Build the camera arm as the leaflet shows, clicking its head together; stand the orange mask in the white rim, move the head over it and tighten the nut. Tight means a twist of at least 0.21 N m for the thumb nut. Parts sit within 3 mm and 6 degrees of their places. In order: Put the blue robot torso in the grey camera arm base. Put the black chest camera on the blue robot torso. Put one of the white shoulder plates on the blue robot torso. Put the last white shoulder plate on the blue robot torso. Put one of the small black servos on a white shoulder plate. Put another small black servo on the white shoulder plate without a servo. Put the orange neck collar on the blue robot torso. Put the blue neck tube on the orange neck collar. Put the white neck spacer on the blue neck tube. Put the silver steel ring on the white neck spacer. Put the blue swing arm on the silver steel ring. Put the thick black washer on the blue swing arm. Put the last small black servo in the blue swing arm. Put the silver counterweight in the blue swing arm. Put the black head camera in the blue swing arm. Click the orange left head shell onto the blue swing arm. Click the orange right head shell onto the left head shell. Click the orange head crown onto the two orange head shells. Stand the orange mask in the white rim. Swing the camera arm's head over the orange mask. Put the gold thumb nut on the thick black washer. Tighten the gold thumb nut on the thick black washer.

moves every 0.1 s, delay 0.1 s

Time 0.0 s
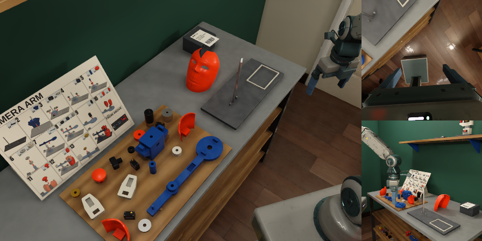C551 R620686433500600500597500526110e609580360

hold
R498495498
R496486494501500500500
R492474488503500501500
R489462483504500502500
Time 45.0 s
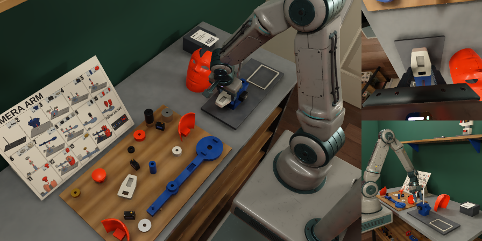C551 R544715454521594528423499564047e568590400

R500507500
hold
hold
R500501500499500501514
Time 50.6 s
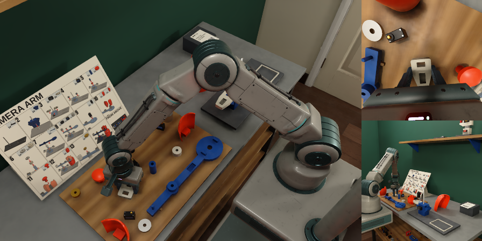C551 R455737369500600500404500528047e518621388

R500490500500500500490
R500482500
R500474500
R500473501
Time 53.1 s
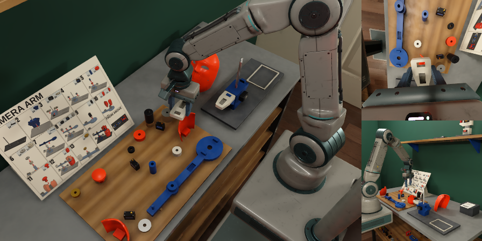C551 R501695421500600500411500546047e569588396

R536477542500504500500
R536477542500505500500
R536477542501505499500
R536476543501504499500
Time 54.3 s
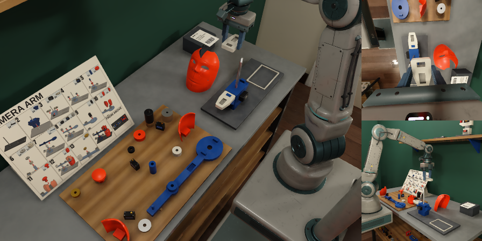C551 R546668472500600500421500562047e585586397

R518531519501502500500
R510537511
R504540505500501500500
R501541502
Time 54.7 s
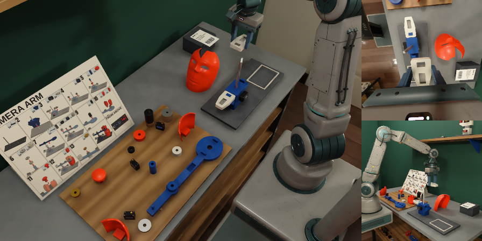C551 R554678481500600500423500564047e585588405

R500542500
R500542500
R500542499
R500540499
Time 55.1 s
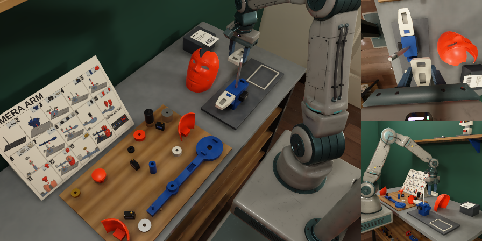C551 R554696482500600500424500565047e583591413

R500534499
R500526500
R500514500
hold
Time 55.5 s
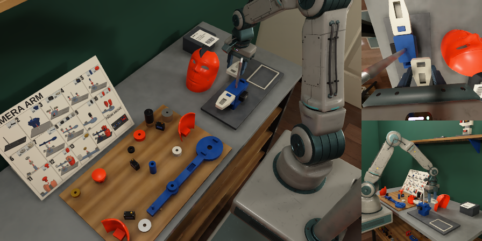C551 R554710482500600500424500565047e581595420

hold
hold
R505500499
R511501497500500499500
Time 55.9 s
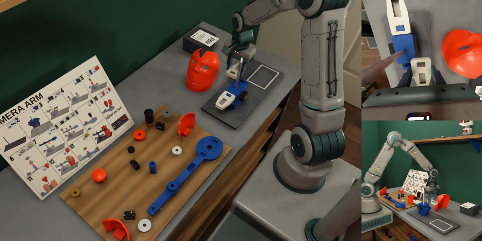C551 R554711482500600500424500565047e581595420

R515501496500499499500
R517502496
R517502496
R516501496500500499500
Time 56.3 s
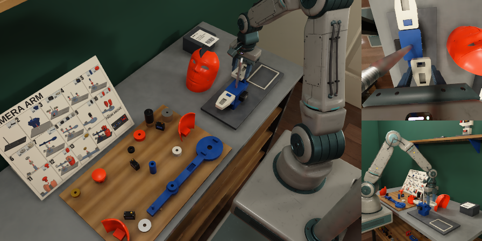C551 R561712480501600500423500564047e582594419

R512501497
R508502498
R505504499
R502506499
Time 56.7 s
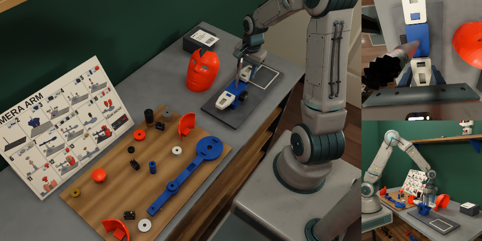C551 R565712479501600500423501564047e584594418

R500506500
R500505500
R500505500
R500505499
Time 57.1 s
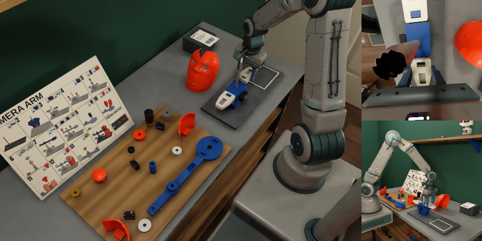C551 R565715479501600500423501564047e584594420

hold
hold
hold
R500503500
R500506500
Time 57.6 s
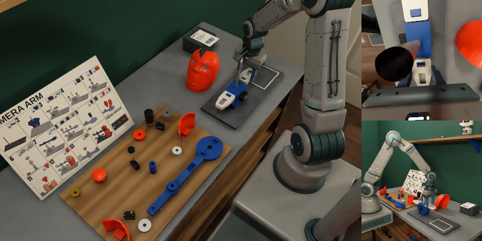C551 R565716479502600500423501564047e584595420

R500508500
R499507500
hold
hold
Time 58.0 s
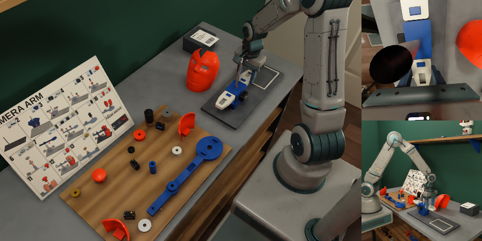C551 R565718479501600500423501564047e584596422

R500501500501500500514
R500500500501500499510
R500500500500500499500
hold
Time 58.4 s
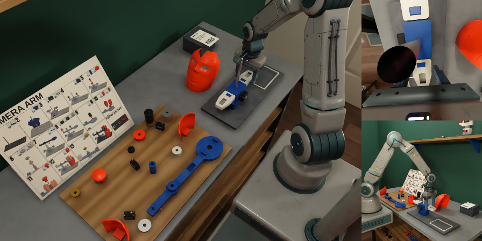C551 R565719479501600501423501564059e584596422

hold
hold
hold
R500490500
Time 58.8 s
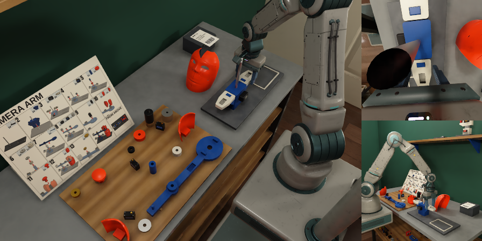C551 R565718479502600500423501564057e583596422

R500478500
R500462500
R500452500500500500469
R500445500
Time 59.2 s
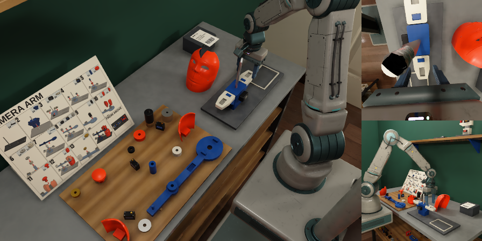C551 R565708479502600500423501564057e585593417

R500443500
R499443500
R497444499500501500500
R487448494500505500500
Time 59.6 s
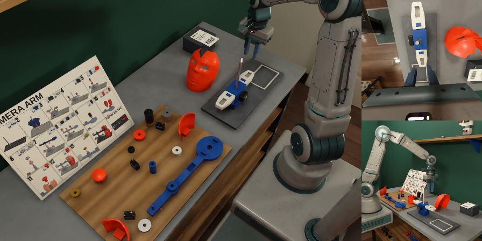C551 R565685479502600501423501564026e587588405

R476456487500510500500
R464477480499515500500
R456498475499518501500
R453516474499520501500
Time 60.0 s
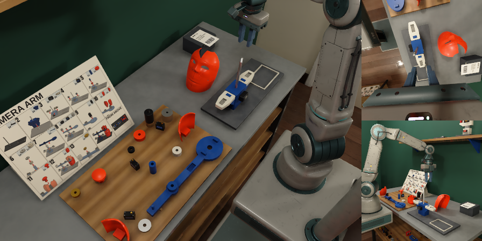C551 R554670473502600500434501575026e587585396

R453523473500520500500
R454526474500519500500
R455526474500519500500
R455526475500519501500
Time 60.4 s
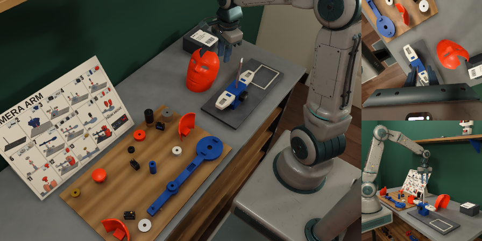C551 R535679463501600500457500590026e582586397

R455527474500519501500
R455526474500520501500
R455526474500520500500
R455526475500519500500
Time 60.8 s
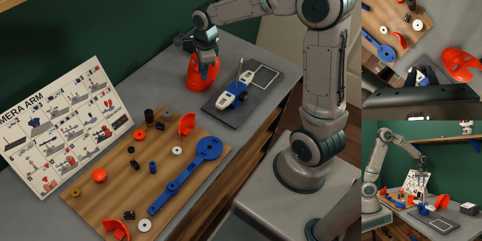C551 R517690452501600500483500599026e574588400

R454526475500519500500
R454526474500519501500
R455526474500519501500
R456527475500519501500
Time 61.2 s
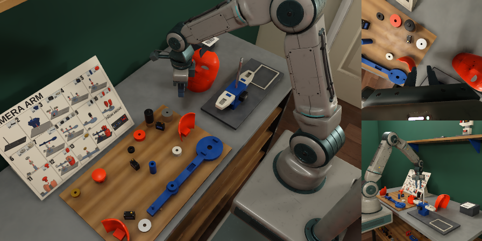C551 R498701442501600500510500600026e562593404

R458529476500519500500
R466534481500515500500
R476537486500510501500
R488533494500505501500
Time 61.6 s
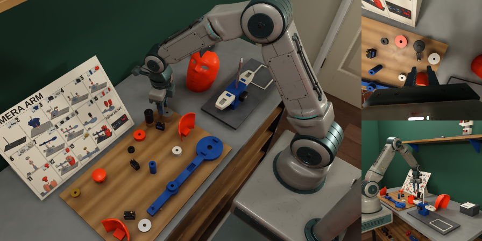C551 R482714433501600500532500595026e547600405

R496525498
R500513500
R501505500
hold
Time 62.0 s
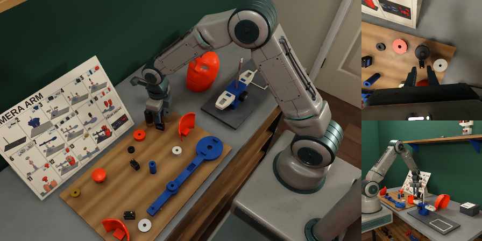C551 R480722432500600500535500594026e541605407

hold
hold
R500507500
R499516500
R499523500
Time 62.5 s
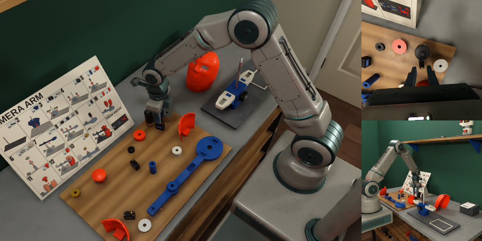C551 R480724432500600500535500594026e540606407

R500524500
R501520500
R500514500
R500507500501500500500
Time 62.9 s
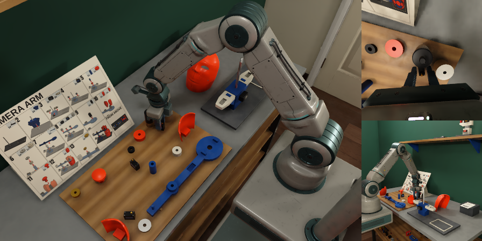C551 R480733432500600500535500594026e536610410

hold
hold
R500500500500500500474
hold
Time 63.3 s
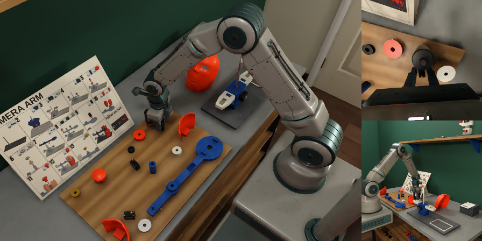C551 R480734432500600501535499594023e535611410

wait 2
R500499500
R500493500
R500486500
R500477500
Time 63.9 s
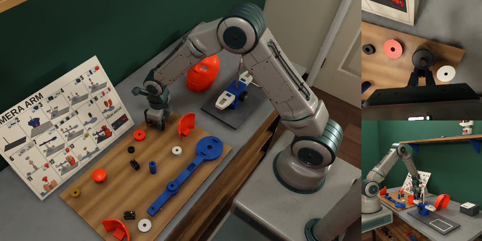C551 R480733432500600501535499594015e535611409

R500474500
R500476500
R500483500
R500491500
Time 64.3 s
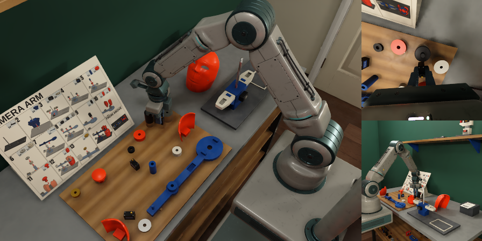C551 R480724432500600501535499594015e540606407

R500497500
hold
hold
R500490500
R502480501500502500500
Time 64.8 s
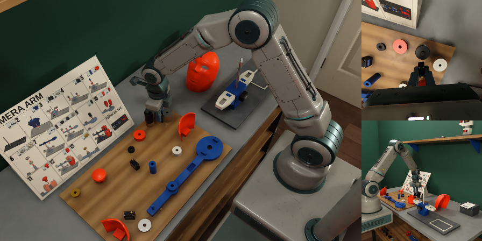C551 R480722432500600501535499594015e541605407

R511471503500510500500
R521470506500520500500
R530478508500528500500
R535488509500533500500
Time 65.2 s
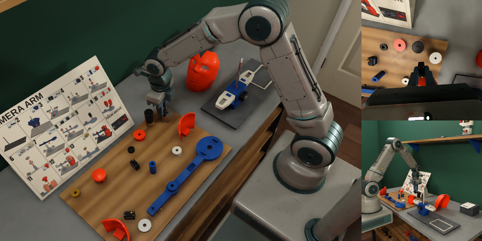C551 R484712433500600501547499588015e547600403

R537495510500534499500
R537496510500535499500
R538496509500535500500
R538496510501535500500
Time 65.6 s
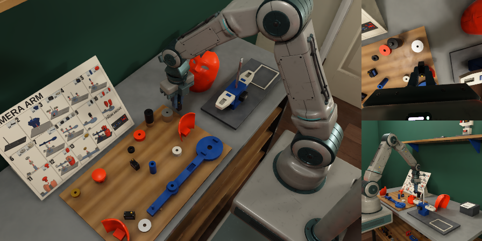C551 R499708437500600501582499557015e555594399

R538496510501535500500
R537496510501535499500
R537495510500535499500
R537495510500534500500
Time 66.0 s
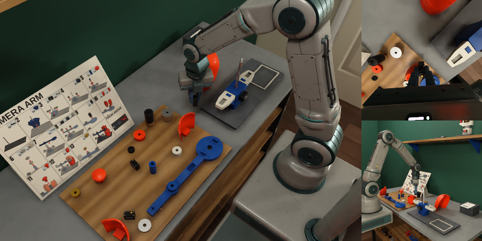C551 R514707441501600501599499510015e562590395

R537496510501534500500
R537496509501534500500
R535497509501533500500
R532500508501530500500
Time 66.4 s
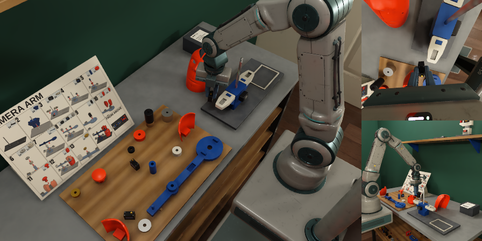C551 R529705445501600502593500463015e569588393

R521508506500520499500
R511515503500510499500
R503513501
hold
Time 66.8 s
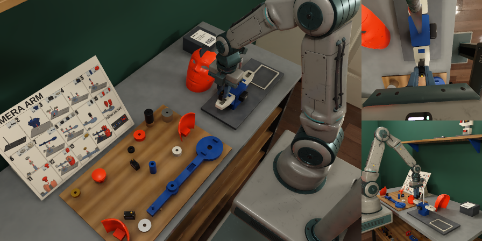C551 R538708447502600502577499436015e570587393

hold
hold
R499500500500500500500
R500500500
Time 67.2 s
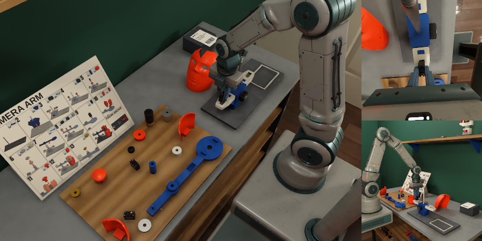C551 R539709447502600502577500436015e570588394

R501500499501499500500
R502502499
R501504499
R500506500
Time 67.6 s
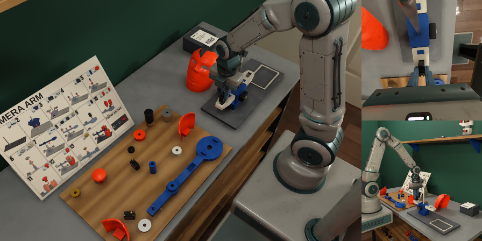C551 R539710446502600503577500437015e570587394

R500507500
R501507500
R500507500
R500506500
